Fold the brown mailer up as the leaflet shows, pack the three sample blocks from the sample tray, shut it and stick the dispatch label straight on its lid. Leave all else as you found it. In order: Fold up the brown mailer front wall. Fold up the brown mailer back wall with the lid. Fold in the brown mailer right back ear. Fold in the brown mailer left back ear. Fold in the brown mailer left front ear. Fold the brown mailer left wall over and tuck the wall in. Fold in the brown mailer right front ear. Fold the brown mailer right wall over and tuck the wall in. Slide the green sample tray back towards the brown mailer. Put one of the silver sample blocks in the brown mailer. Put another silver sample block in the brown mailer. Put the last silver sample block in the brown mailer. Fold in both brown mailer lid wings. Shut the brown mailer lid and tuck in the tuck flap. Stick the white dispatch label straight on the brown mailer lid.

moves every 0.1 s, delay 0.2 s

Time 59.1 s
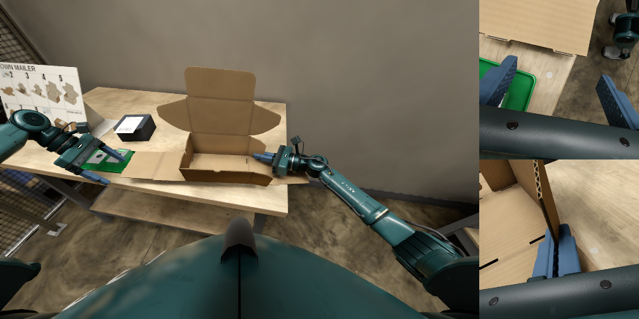C547 R518610355410517541541498591002e602596265 L401605332553585501501501400090e376557257 E500547

L521512501
R500507500501500500500 L519495501
R499508500501500498500 L522480500
R496508499501500498500 L529473500500502498500
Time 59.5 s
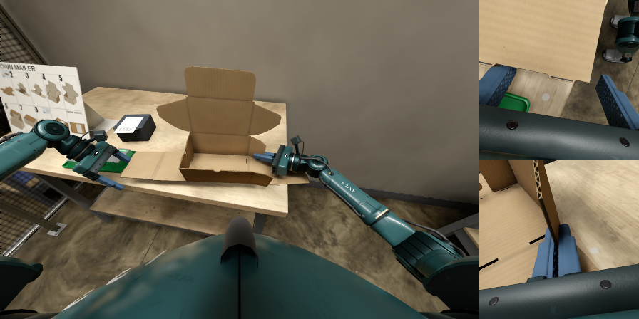C547 R519610355410517541541498591002e602596265 L408612332553585501502501400090e377560257 E500547

R496507499502500499500 L531471500500502497500
R496507499501500499500 L533469500500501497500
R497507499501500500500 L537470499501501498500
R497507499501500500500 L541473499503501500500
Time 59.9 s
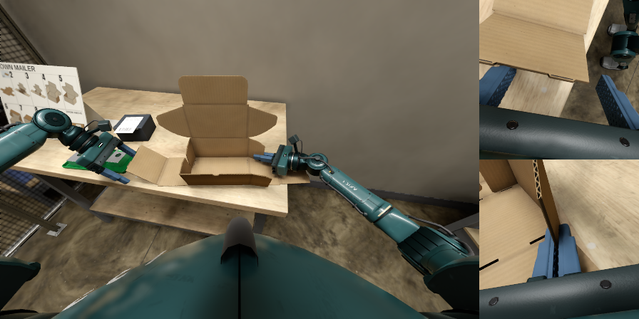C547 R519612355412525541541494591002e604593267 L420600332555584502502501400090e377557258 E500547

L542477497505501503500
L542481489509500506500
L540486482512499507500
L539491481514499507500
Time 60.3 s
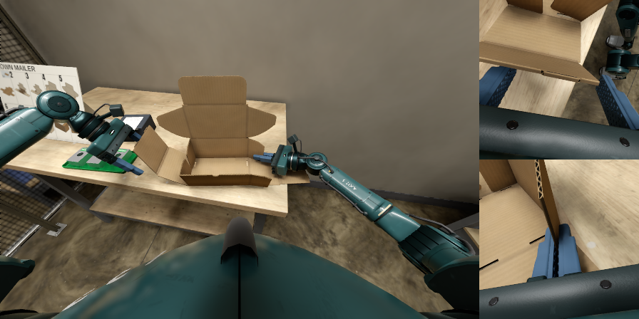C547 R519612355412526541541494591002e604593268 L435590331553584505501505400090e378557260 E500547

L538495485515499508500
L535499488515498508500
L531503490515498507500
L527507493513498506500
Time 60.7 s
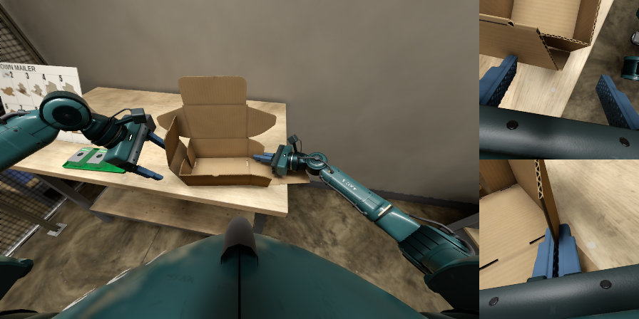C547 R519612356412525541541494591002e604593268 L454585323541587527501529404090e378557261 E500547

L523509496510498506500
L519510503506498506500
L516509510503497507500
L513508516500496507500
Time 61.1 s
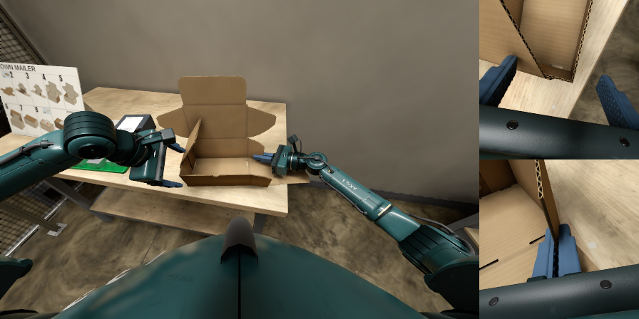C547 R518612355412526541541494591002e604593268 L465588320531584544501546411090e383563268 E500547

L511508520497497507500
L510507522494497508500e525500531
L509506521492497508500e526498530
L509506518489497507500
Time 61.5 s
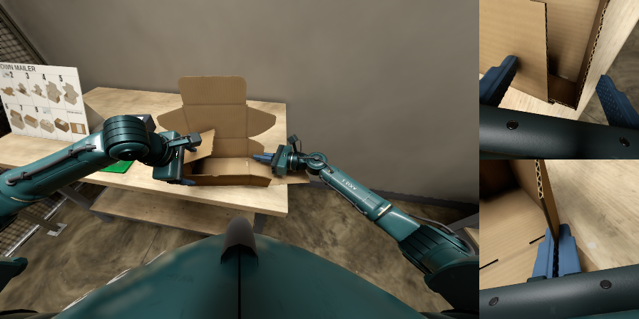C547 R518612356412526541541494591002e604593268 L471591327520587544501545411090e394566281 E500547

L510508515485498507500
L509509511483499506500
L507512507482499505500
L502518505484499505500
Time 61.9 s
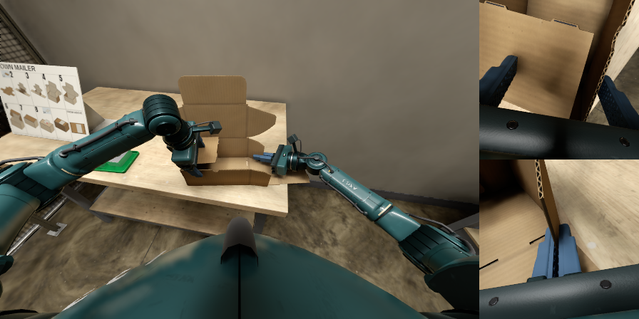C547 R518612356413526541541494591002e604592268 L475593334508596528501528404090e406565292 E500547

L497524503486499505500
L488526502489500505500
L482525501492500505500
L477519500496499505500
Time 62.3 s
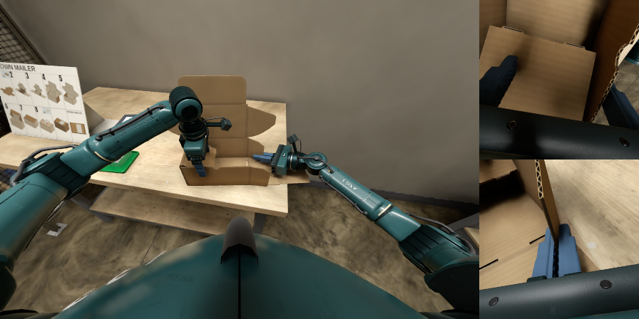C547 R518612356413526541541494591002e604592268 L475601335500600506501506400090e412567295 E500547

L476513499499500505500
L479508500
L483503502500500502500
L483501504
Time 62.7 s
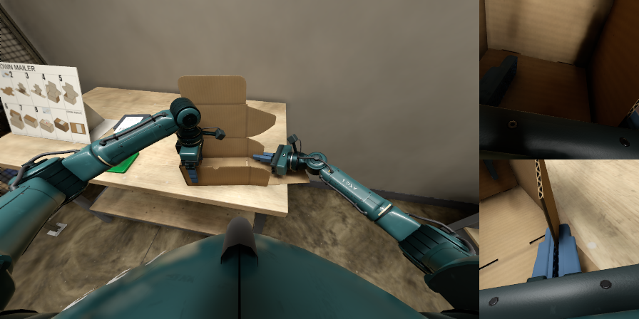C547 R518612356413526541541494591002e604592268 L466608335493600500500500400090e408568292 E500547

L484501504500499502500
L487503503e494495498
L491505502
L493506502500497501500
